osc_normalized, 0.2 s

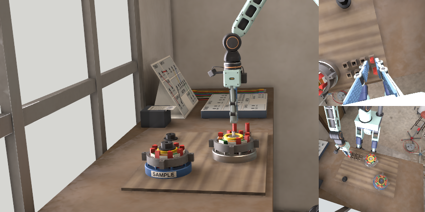R 446 -61 87, 0 0 -100, 1 -100 0, 25. Base. Camera 272 1652 495, 26 -95 -20, -97 -25 -6

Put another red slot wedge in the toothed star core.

[0.000, 0.000, -0.043, 0.000, 0.000, 0.000, 0.64, 0.000, 0.000, 0.000]
